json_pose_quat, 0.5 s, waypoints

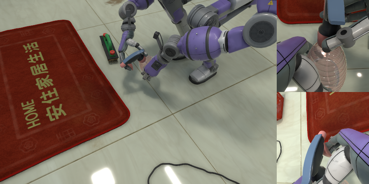R 395 1 180, -28 86 -44, 79 -6 -62, 80, tips 15 -1 124, 20 94 126, 4 95 125, -13 91 121. L 315 7 118, -42 -57 -70, -77 -19 61, 81, tips 15 -1 124, 21 -96 125, 4 -97 125, -12 -91 122. Base. Camera 760 539 775, -37 -50 -78, -86 50 9
{"right": {"position": [0.395, 0.001, 0.180], "rotation": [0.514, -0.716, -0.454, -0.132], "gripper": 0.080, "thumb": [0.015, -0.001, 0.124], "index": [0.020, 0.094, 0.126], "middle": [0.004, 0.095, 0.125], "ring": [-0.013, 0.091, 0.121]}, "left": {"position": [0.315, 0.007, 0.118], "rotation": [0.384, 0.770, -0.509, -0.017], "gripper": 0.081, "thumb": [0.015, -0.001, 0.124], "index": [0.021, -0.096, 0.125], "middle": [0.004, -0.097, 0.125], "ring": [-0.012, -0.091, 0.122]}, "base": [0.000, 0.000, 0.000]}

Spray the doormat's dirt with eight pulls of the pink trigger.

{"right": {"position": [0.394, 0.001, 0.180], "rotation": [0.515, -0.716, -0.453, -0.131], "gripper": 0.047, "thumb": [0.018, 0.051, 0.115], "index": [0.020, 0.063, 0.123], "middle": [0.004, 0.077, 0.124], "ring": [-0.013, 0.084, 0.121]}, "left": {"rotation": [0.386, 0.770, -0.508, -0.018], "gripper": 0.066, "thumb": [0.017, -0.046, 0.117], "index": [0.020, -0.067, 0.125], "middle": [0.004, -0.082, 0.124], "ring": [-0.011, -0.087, 0.122]}}
